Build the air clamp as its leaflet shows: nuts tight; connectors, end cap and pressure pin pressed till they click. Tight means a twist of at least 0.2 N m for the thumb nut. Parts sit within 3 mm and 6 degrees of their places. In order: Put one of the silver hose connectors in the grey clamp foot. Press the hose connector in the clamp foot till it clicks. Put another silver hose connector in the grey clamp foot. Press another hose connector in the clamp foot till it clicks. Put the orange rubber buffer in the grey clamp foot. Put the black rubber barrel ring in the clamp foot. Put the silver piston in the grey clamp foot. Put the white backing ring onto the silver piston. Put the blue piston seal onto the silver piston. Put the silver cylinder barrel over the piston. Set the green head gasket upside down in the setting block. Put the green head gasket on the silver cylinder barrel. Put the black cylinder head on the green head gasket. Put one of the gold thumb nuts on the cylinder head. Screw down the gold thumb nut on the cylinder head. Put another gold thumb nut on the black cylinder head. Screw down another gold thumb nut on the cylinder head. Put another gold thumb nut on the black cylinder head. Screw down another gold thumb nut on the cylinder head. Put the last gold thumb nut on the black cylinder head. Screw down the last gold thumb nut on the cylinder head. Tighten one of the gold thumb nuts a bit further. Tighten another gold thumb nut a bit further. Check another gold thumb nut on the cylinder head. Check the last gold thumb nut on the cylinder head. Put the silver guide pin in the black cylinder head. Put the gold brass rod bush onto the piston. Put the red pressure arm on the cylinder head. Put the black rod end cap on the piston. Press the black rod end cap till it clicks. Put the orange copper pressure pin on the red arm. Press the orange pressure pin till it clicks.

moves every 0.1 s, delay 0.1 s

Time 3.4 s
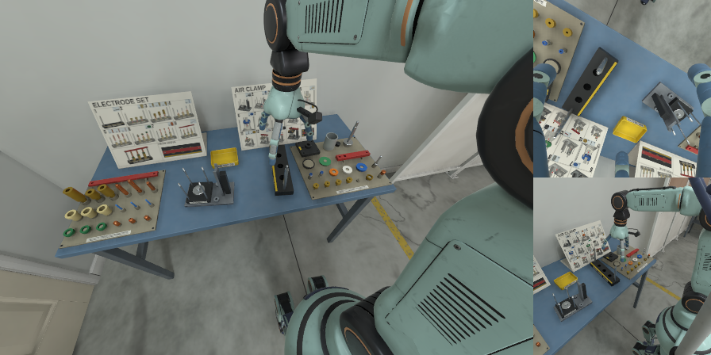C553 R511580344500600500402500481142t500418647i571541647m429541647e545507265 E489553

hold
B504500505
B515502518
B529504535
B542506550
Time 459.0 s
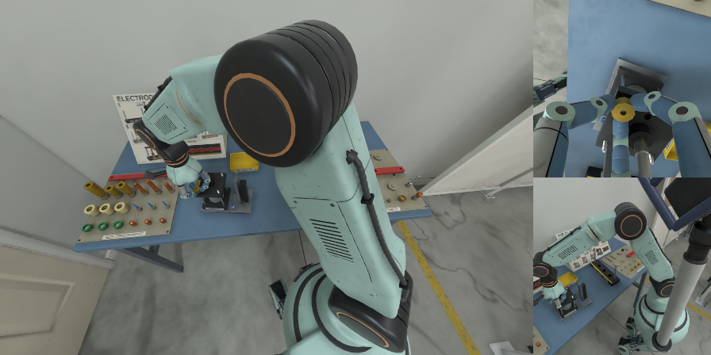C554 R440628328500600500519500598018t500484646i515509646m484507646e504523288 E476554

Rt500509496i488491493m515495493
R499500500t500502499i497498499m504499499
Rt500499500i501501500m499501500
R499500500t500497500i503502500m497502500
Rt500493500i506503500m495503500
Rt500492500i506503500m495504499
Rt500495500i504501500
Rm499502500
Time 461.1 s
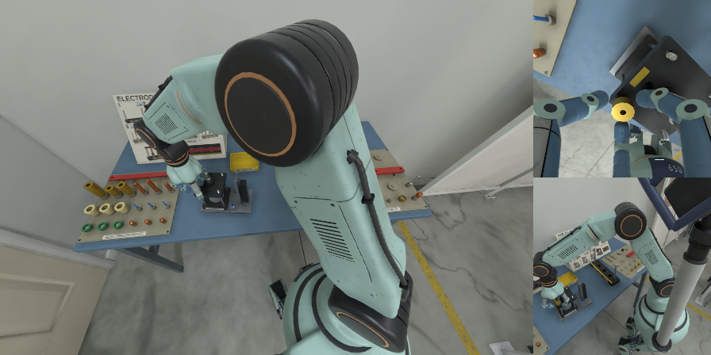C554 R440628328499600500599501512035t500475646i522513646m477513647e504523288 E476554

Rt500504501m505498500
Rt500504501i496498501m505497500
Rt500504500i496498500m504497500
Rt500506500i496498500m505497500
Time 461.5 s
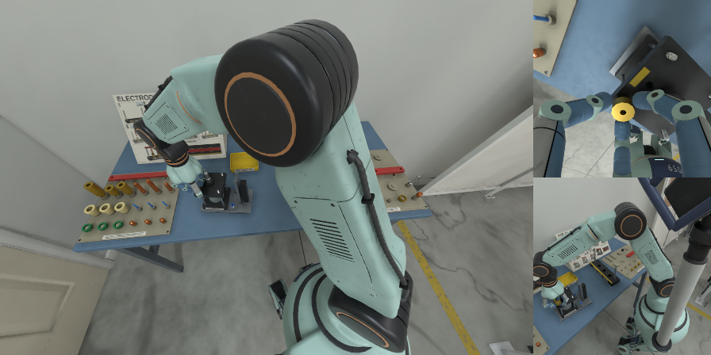C554 R440628328499600500599501512025t500480647i518511647m483510647e504523288 E476554

Rt500506500i499500500m500500499
Rt500505497i493496496m507496496
Rt500510494i485491492m515491491
Rt500514492i480488488m521488488
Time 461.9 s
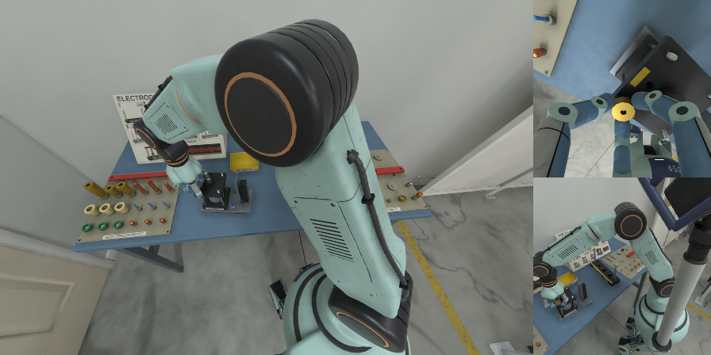C554 R439628328499600500599501512020t500483647i517510647m484509647e504523288 E476554

Rt500511495i485491492m516491492
Rm515492492
R500499500500496500500
R500499500500483500500i485491492m516492492
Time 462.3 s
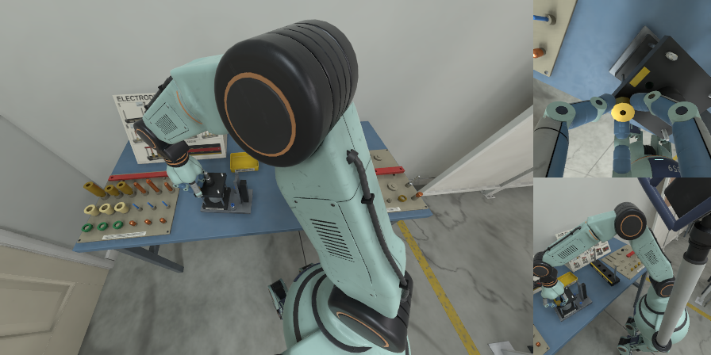C554 R440628328499600500599501512019t500483646i516509646m485508646e504523288 E476554

R499499500500469500500
R499500500500458500500t500512494i484491491m517492491
R500500500500451500500i484490491m518491490
R500499500500447500500t500513493i483489490m520490489
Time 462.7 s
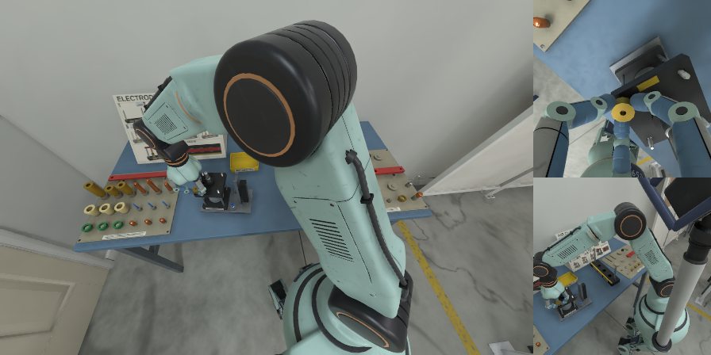C554 R439628328500600500586500552019t500483646i515510646m484509647e504523288 E476554

R500499500500450501500t500515492i481488488m521489487
R499499500500461501500m522489487
R499499500500473500500
R499500500500486500500
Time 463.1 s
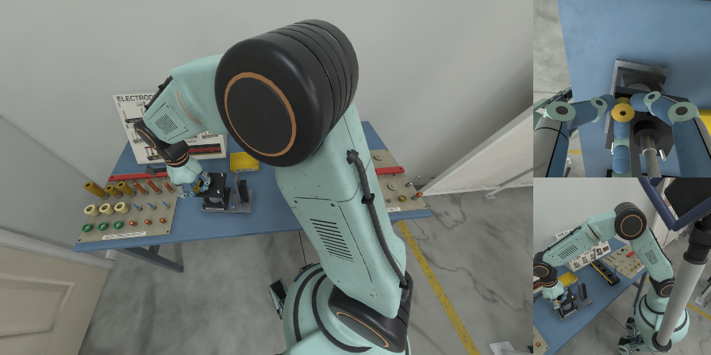C554 R440628328500600499531501595019t500484646i515509646m484509646e504523288 E476554

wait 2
Rt500513493i483489490m520491489
Rt500506497i492495496m509496496
Rt500499500i501500500m499500500
Rt500498500i502501500m498501500
Rt500496500i504502500m497502500
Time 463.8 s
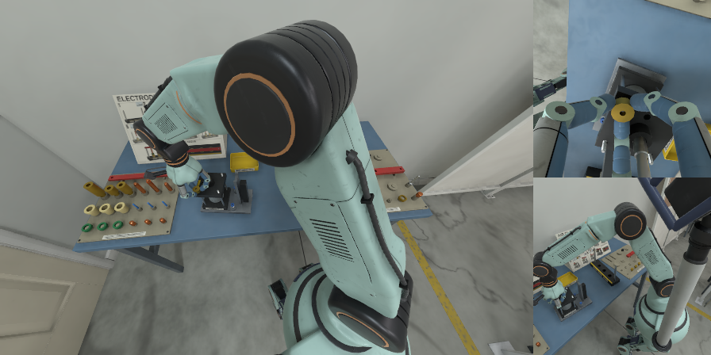C554 R440628328500600499519501598021t500483646i516510646m483509647e504523288 E476554

R499500500t500493500i506503500m495503500
Ri505502500m495504499
Rm497502499
R500500500500501500500m499501500
